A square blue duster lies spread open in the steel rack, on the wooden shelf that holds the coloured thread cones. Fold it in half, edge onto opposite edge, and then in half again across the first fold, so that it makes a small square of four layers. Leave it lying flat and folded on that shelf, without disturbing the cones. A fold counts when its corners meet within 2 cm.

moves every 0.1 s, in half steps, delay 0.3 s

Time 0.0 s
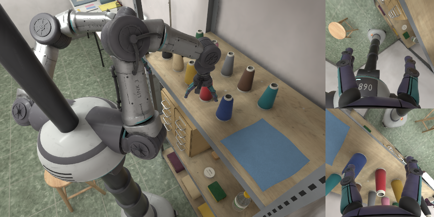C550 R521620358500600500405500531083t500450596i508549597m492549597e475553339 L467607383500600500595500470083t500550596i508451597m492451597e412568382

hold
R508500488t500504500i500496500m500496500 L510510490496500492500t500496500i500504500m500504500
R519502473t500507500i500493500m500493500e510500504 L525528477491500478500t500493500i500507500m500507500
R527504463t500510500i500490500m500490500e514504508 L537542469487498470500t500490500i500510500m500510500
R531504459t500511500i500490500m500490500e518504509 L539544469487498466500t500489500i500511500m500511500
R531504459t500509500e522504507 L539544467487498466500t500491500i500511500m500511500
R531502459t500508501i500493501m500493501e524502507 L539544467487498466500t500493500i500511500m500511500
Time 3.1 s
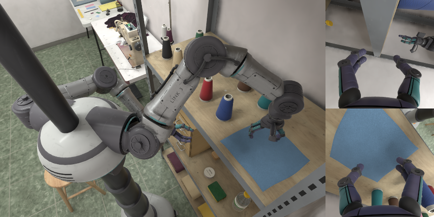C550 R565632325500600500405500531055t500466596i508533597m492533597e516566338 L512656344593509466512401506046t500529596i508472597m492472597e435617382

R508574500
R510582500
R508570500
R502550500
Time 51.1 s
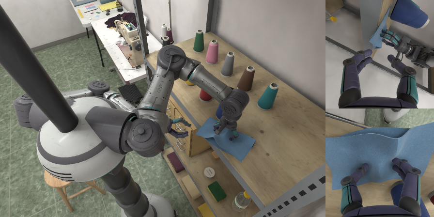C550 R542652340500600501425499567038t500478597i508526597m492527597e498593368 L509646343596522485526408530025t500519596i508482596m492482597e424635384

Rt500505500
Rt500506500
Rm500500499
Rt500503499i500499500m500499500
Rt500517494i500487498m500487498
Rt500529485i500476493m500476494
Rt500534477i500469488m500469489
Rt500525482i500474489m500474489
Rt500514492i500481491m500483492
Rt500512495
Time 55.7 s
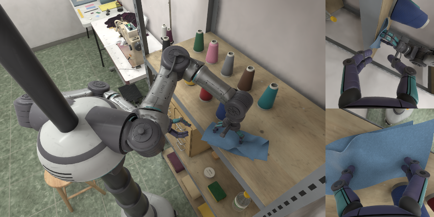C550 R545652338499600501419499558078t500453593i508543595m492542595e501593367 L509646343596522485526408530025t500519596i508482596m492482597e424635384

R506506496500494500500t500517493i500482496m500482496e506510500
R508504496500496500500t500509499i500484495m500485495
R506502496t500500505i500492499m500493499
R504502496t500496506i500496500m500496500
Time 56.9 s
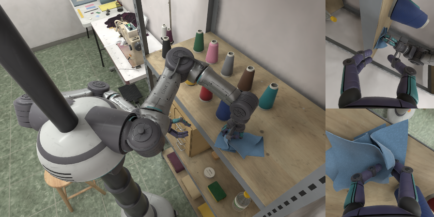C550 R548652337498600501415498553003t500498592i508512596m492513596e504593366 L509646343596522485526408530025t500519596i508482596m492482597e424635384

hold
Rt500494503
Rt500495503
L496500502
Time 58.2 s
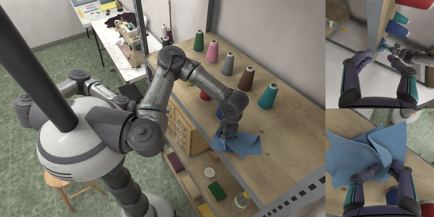C550 R543651337505600498411505545005t500494594i508511596m492511596e498593368 L489644361596526487528406521025t500519596i508482596m492482597e403629396

R478504501496490494500 L433496588520502505500
R478502503496490494500 L435496588520502505500
R478502503496492496500 L439496580518500505500
R486504502498494498500 L460496551512500502500
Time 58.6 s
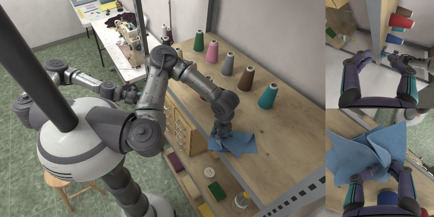C550 R539651337510599496408511538006t500494594i508511596m492511596e492593370 L474644380595530489531405507025t500519596i508482596m492482597e384618399

hold
R500502500500500500500
hold
hold
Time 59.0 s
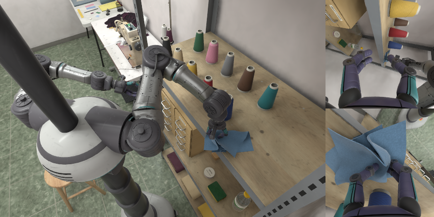C550 R535651338513599495407514533006t500493594i508510596m492510596e486593371 L463643393594534492533406497025t500519596i508482596m492482597e371609397

hold
L500500500
hold
R500498500t500495502i500505501m500505501
R500492500t500487502i500510501m500510501
R500488500t500483501i500513501m500513501
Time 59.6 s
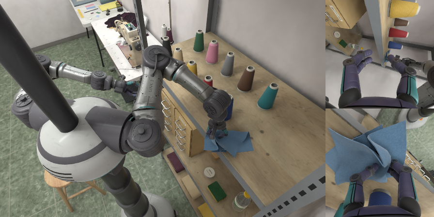C550 R535651338513599495407514533006t500493595i508511596m492511596e486593371 L463643393594534492533406497025t500519596i508482596m492482597e371609397

R498484498
R498482500
R500480500
R500476500
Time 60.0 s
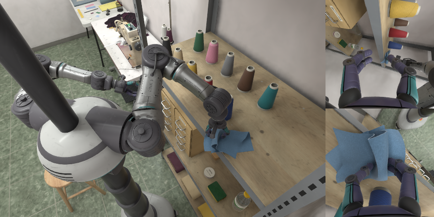C550 R535650338513599495407514533028t500480596i508520597m492520597e486592371 L464643393594534492534406497025t500519596i508482596m492482597e371609397

R500470500
R500466498
R500466498
R500478500
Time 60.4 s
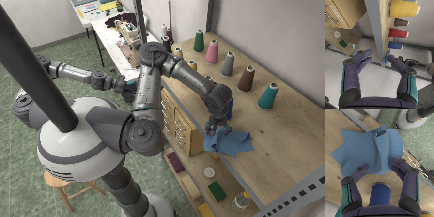C550 R535645338513599495407514533037t500475596i508524597m492524597e485590370 L464643393594534492534406497025t500519596i508482596m492482597e371609397

R500490500
hold
hold
hold
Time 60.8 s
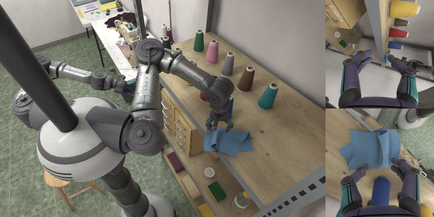C550 R535639338513599495407514533037t500475596i508524597m492524597e483586369 L464643393594534492533406497025t500519596i508482596m492482597e371609397

R500494498e500498502 L500492500e502490500
R500480500e500486502 L500478500e502476500
R500466500e500468502 L500464498e500464500
R500454500e500456500 L500454498e500454500
R500444498e498450498 L500446500e500446500
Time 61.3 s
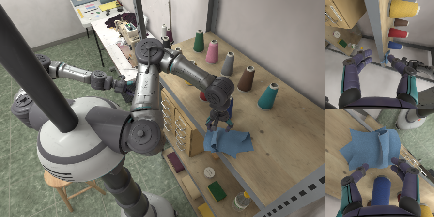C550 R535639338513599495407514533037t500475596i508524597m492524597e483586369 L464643393594534492533406497025t500519596i508482596m492482597e371609397

R500448498e498452498 L500450500e500450500
R500456500e498458500 L500456498e500458500
R500460500e500460500 L500460498e500460500
R500460500e500460500 L498460500e500460500
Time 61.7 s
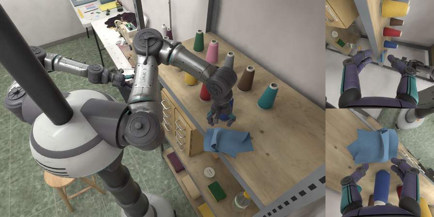C550 R535629338513599495407514533037t500475596i508524597m492524597e483577369 L464633393594534492534406497025t500519596i508482596m492482597e371599397

R500460500e500460500 L498460500e500460500
R500460500e500460500 L500458500e500460500
R500460498e500460500 L500458500e500460500
R500462498e500462500 L500462498e500464500
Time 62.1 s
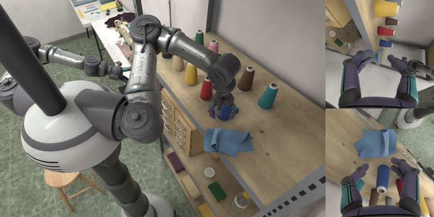C550 R535620338513599495407514533037t500475596i508524597m492524597e483568369 L464624393594534492534406497025t500519596i508482596m492482597e371590397

R500464500e500464500 L500464498e500466500
R498470500e500466502 L500468500e500468500
R498480500e502474504 L500480500e500478500
Le500492500
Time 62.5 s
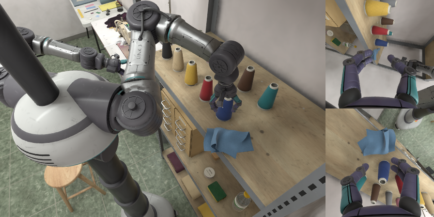C550 R535612338513599495407514533037t500475596i508524597m492524597e483560369 L463616393594534492534406497025t500519596i508482596m492482597e371582397

hold
hold
hold
R500498498
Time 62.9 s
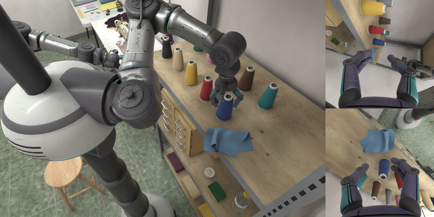C550 R535607338513599495407514533037t500475596i508524597m492524597e483555369 L464611393594534492534406497025t500519596i508482596m492482597e371577397

R496514500498504498500
R486552502492518496500
R476582501486528494500e478522507
R472586501484528487500e480492497
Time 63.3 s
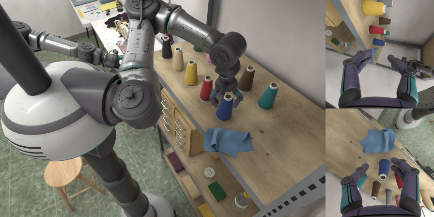C550 R535608338513599495407514534037t500475596i508524597m492524597e483555369 L464611393594534492534406497025t500519596i508482596m492482597e371577397

R476566501485522481500e484474491
R484536499483512475500e486462488
R492512500483504469500e487456484
R494504500483500465500e486464486
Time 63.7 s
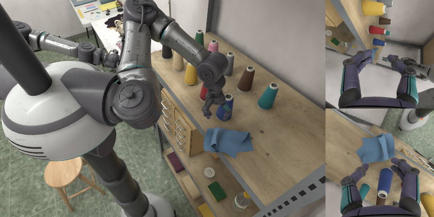C550 R530625338520596481417527549037t500475596i508524597m492524597e479557370 L464611393594534492534406497025t500519596i508482596m492482597e371577397

R494504498483500465500e488478490
R494502498481500465500e494488494
R496504498481500465500e508490496
R496504500483500465500e514498500
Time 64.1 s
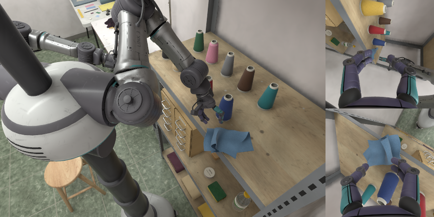C550 R529627338541586469427551545037t500475596i508524597m492524597e476550367 L464611393594534492534406497025t500519596i508482596m492482597e371577397

R494508498483500467500e504516508
R490514500483496467500e493536516
R484528499483492467500e487554522
R476550503485488469500e487578524
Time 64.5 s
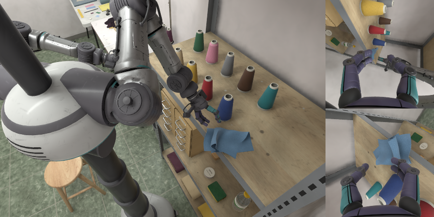C550 R528628338558571460441571539037t500475596i508524597m492524597e478549367 L464611393594534492534406497025t500519596i508482596m492482597e371577397

R468568505487484472500e487594522
R466572505487482472500e496602514
R466572505485482471500e498604504
R466572505485482473500e504610494
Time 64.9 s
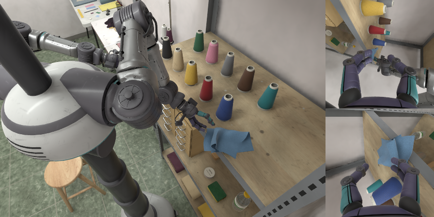C550 R524636338575550458457586526037t500475596i508524597m492524597e476560371 L463611393594534492534406497025t500519596i508482596m492482597e371577397

R470560503489484478500e502592488
R484534501494490486500e500554490
hold
hold
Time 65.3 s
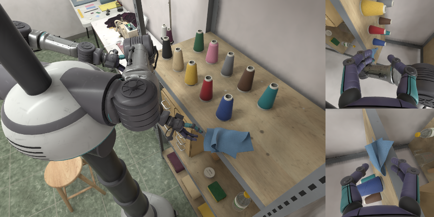C550 R517651339588530464472595512037t500475596i508524597m492524597e475582372 L464611393594534492534406497025t500519596i508482596m492482597e371577397

hold
hold
R513506484500488500500e504516496
R525514471500476500500e510532492
R529514471500480502500e520534491
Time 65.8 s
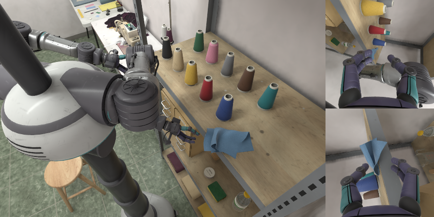C550 R516653339591526466476597510037t500475596i508524597m492524597e475589371 L464611393594534492534406497025t500519596i508482596m492482597e371577397

R529510481500488502500e530522493
R528504489e534512495
R524502493e528506497
R514500496e516502499
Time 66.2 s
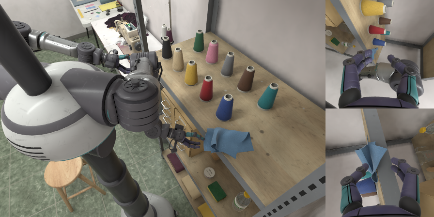C550 R521656335594526478475597507037t500475596i508524597m492524597e478594369 L464611393594534492534406497025t500519596i508482596m492482597e371577397

hold
hold
hold
R506498498t500503500i500496500m500496500
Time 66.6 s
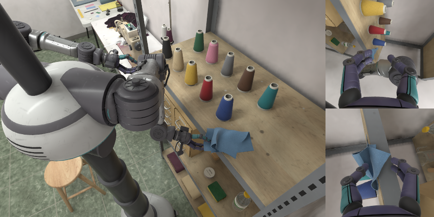C550 R525656334594526479475597506037t500475596i508524597m492524597e483596369 L464611393594534492534406497025t500519596i508482596m492482597e371577397

R512498498t500505500i500495500m500495500e518500499
R510498498t500505500i500495500m500495500
Rt500505500i500495500m500495500
R502500500t500505500i500494500m500495500
R500500500t500505500i500494500m500495500
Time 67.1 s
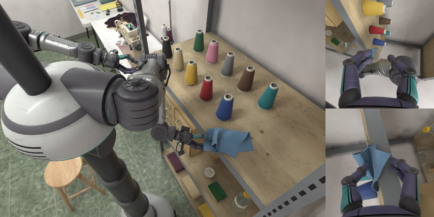C550 R526656334594526479475597506033t500477596i508522597m492522597e485596369 L463611393594534492533406497025t500519596i508482596m492482597e371577397

Rt500505500i500494500m500494500
Rt500505500i500494500m500495500
Rt500505500i500494500m500494500
Rt500505500i500494500m500494500
